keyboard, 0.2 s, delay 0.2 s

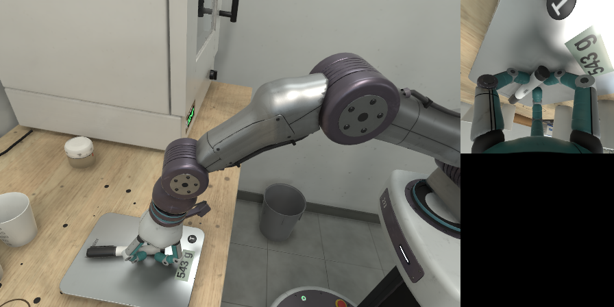R -94 488 285, -27 96 -2, 15 2 -99, 20, tips 0 -18 110, 14 8 109, -14 8 109. Camera 509, 7 63 77, 99 -12 0

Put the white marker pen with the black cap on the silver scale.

> x1 thumb 0 -6 3 index 2 3 1 middle -2 3 2
